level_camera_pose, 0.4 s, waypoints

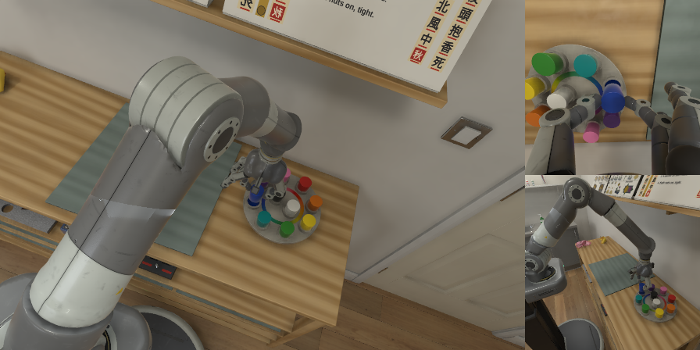R 143 825 491, 0 100 0, -92 0 39, 34, tips 0 -30 175, 30 95 176, 0 28 177, -30 94 176. Base. Camera 926, 16 82 54, 98 -19 0
R536706373500600500408500539034t500500500i500500500m500500500r500500500 B500500500

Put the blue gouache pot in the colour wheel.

R536710373500600500408500539019t500513496m500480494
